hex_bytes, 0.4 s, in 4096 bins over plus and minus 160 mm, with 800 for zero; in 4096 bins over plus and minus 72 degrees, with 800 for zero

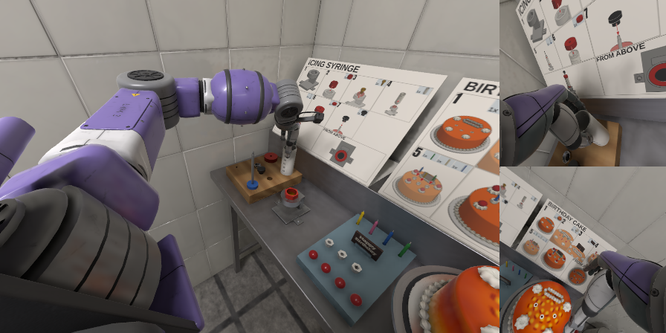R 360 72 37, 0 100 0, 85 0 53, 96, tips 15 -12 123, 21 106 124, 4 106 125, -13 107 122. L 133 328 555, 0 100 0, -31 0 -95, 36, tips 15 -22 124, 24 -73 125, 5 -73 125, -10 -41 59. Base. Head 58 35. Camera 458, 0 58 82, 100 0 0

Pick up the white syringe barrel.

80080080080080080000080080080080080080080080080080080080082389B64B80180074CC647FF86181C80B7D680280F7D48048007F67EC800800800800800
